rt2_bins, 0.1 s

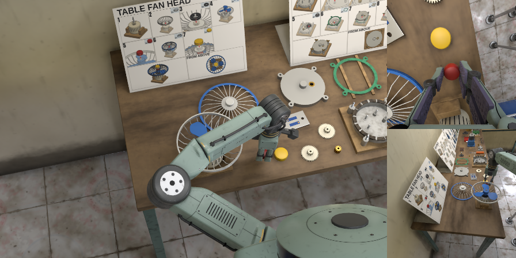R 604 -49 65, 0 0 -100, -95 32 0, 30. Base. Camera -34 299 1488, 47 -9 -88, -22 -97 -2

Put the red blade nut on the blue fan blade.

0 128 128 131 128 128 128 210 128 128 128
